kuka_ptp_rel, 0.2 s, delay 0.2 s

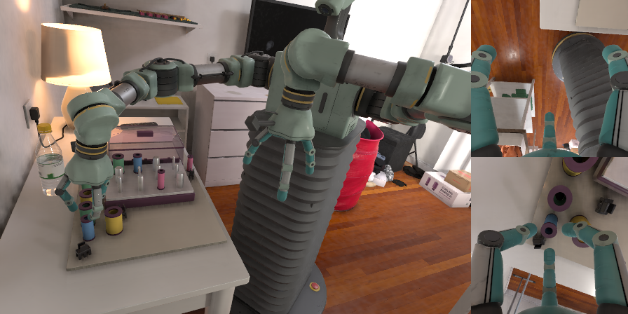R joints 86 23 -93 50 -130 101 38, 670 -265 103, 8 -13 -99, -74 66 -14, 40, tips 0 -28 146, 24 14 146, -24 14 146. L joints 106 28 -90 108 -112 113 -47, 443 94 268, 0 0 -100, 0 -100 0, 142, tips 0 82 147, 71 -41 147, -71 -41 147. Torso joints 328. Base. Camera 950 280 553, -77 -46 -45, -56 81 14

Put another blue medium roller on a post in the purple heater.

R: GRIP(39.7)
